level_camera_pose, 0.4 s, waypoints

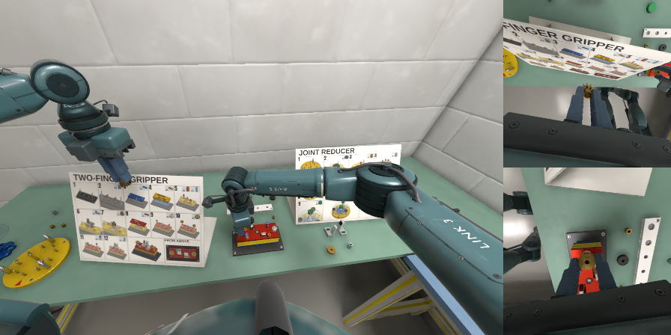R -40 498 312, -1 100 0, -27 0 96, 26. L -316 268 306, 0 100 0, 100 0 -9, 12. Base. Head 5 38. Camera 597, 0 62 79, 100 0 0
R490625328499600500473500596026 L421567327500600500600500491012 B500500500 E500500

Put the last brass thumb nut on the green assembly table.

R490625328500600500407500536000 L421567327500600500600500491000
